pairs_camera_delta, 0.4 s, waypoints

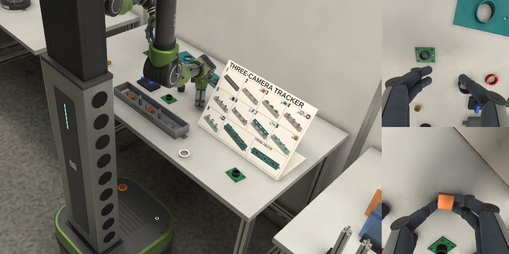R 37 -113 1890, -8 77 63, -2 63 -77, 26, tips 0 -22 144, 12 24 146, -12 18 146. L -174 -419 2098, -7 77 63, 65 52 -55, 50, tips 0 34 146, 12 -33 147, -12 -33 147. Base. Camera 1123, 8 -77 -63

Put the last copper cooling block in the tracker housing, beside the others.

R: position x=-4 y=-19 z=-27 rotation rx=+0.3 ry=-3.6 rz=-2.8 grip=-15 thumb thumb_x=+0 thumb_y=+12 thumb_z=-4 index index_x=+0 index_y=-11 index_z=-3 middle middle_x=+0 middle_y=-11 middle_z=-4 | L: position x=+0 y=+0 z=+0 grip=+1 thumb thumb_x=+0 thumb_y=+0 thumb_z=+0 index index_x=+0 index_y=+0 index_z=+0 middle middle_x=+0 middle_y=+0 middle_z=+0 | base forward=+0 left=+0 turn_left=+0.0
